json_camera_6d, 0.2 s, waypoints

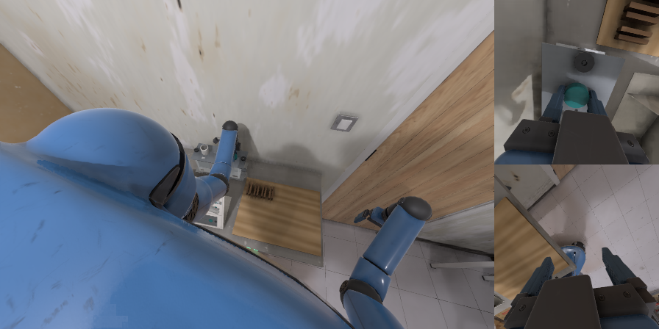R 516 265 693, 0 57 82, 79 50 -35, 94. L -83 -49 991, 0 58 82, -23 80 -56, 44. Base. Head 38 55. Camera 936, 0 -57 -82
{"right": {"position": [0.516, 0.265, 0.693], "rotation": [0.616, -0.646, 0.452, 0.788, 0.504, -0.353], "gripper": 0.094}, "left": {"position": [-0.083, -0.049, 0.991], "rotation": [0.973, 0.190, -0.131, -0.231, 0.795, -0.561], "gripper": 0.044}, "base": [0.000, 0.000, 0.000], "head": [0.663, 0.960]}

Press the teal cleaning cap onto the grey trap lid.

{"right": {"position": [0.516, 0.265, 0.693], "rotation": [0.616, -0.646, 0.452, 0.788, 0.505, -0.353], "gripper": 0.094}, "left": {"position": [-0.082, -0.051, 0.990], "rotation": [0.973, 0.191, -0.131, -0.232, 0.799, -0.555], "gripper": 0.068}, "base": [0.000, 0.000, -0.001], "head": [0.663, 0.960]}
